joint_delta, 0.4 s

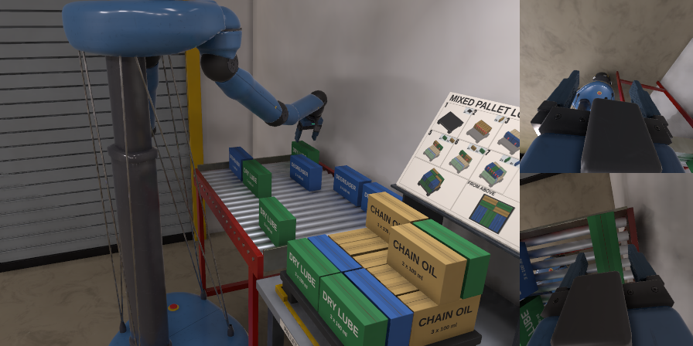R joints -9 49 48 23 -82 -57, 737 -27 139, 20 43 -88, 91 -42 0, 76. L joints 69 21 89 0 -109 1, 252 658 58, 0 0 -100, 94 -34 0, 94. Torso joints 693. Base. Camera -809 -1290 687, 66 67 -34, 71 -70 1

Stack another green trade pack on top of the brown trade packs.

R500498452500542481500 L500500499500501500500 B500500500
